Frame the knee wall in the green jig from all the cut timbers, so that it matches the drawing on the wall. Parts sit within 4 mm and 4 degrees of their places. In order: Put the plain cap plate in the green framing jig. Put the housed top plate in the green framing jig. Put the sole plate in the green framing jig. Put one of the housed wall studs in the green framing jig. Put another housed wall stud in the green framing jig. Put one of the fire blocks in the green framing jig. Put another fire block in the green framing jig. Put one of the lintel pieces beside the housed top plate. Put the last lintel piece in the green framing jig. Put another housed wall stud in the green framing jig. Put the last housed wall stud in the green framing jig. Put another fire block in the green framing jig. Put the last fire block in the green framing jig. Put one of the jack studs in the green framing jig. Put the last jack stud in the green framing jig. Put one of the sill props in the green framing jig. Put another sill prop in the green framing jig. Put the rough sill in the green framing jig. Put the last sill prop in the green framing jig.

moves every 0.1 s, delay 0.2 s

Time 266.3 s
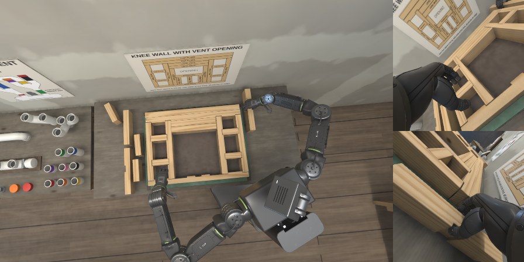C578 R590851360500600500400500492026t513518604i518556605m503557605r490557603l477556592e664771326 L459805246501600500501500400048t513491604i518430605m503431605r490430602l477428592e485768154

R501499500t504537484i499479493m501490497
hold
Ri500479492l501497499
Rl501497499
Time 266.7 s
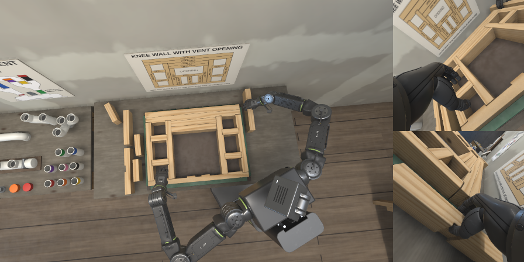C578 R590851360500600500400500492024t513520604i516556606m503556605r489556602l477556592e664771326 L459805246501600500501500400048t513491604i518430605m503431605r490430602l477428592e485768154

hold
R501497499500499500500
R501493499500498500500
R500485499500497500500
R500474499500496500500e502486501
R500461499500496500500e505480500
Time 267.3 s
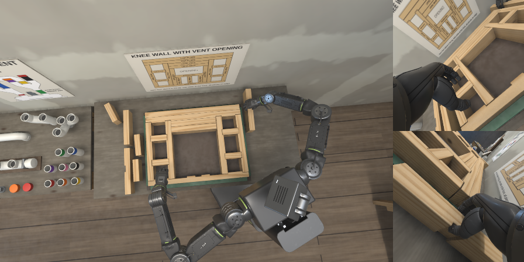C578 R590850360501600500400501490024t514519605i517556606m504556605r489555602l477554591e664770326 L459805246501600500501500400048t513491604i518430605m503431605r490430602l477428592e485768154

R500451499e510476497
R500443499e512476497
R500442500t501537483e509477496
R500449500500500500500e508482496
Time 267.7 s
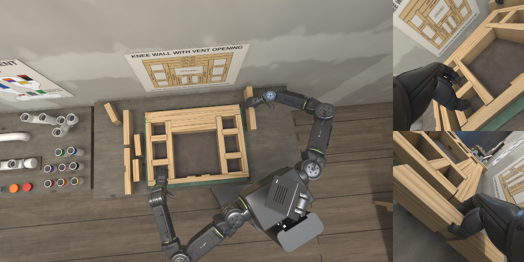C578 R590838360500600500401500486024t514519605i517556606m504556605r489555602l478554591e667763325 L459805246501600500501500400048t513491604i518430605m503431605r490430602l477428592e485768154

R500461499e505485497
R501475499
R501486499
hold
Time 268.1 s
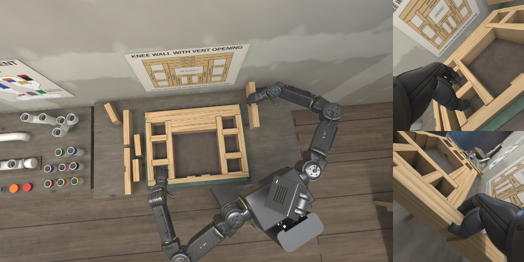C578 R590823360500600500401500486024t514519605i517556606m504556605r489555602l477554591e670758324 L459805246501600500501500400048t513491604i518430605m503431605r490430602l477428592e485769154

hold
hold
hold
hold
R500498498t500537483m500491496l499500500
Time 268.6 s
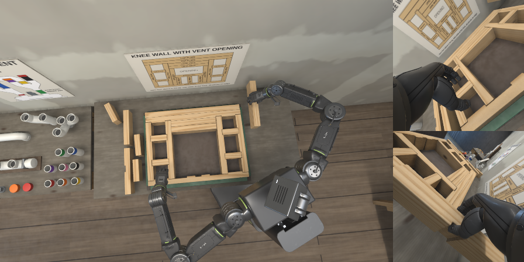C578 R590820361500600500401500486024t514519605i517556606m504556605r489555602l477554591e670757324 L459805246501600500501500400048t513491604i518430605m503431605r490430602l477428592e485768154

hold
hold
R500498499
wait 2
Rt500537483l501499500
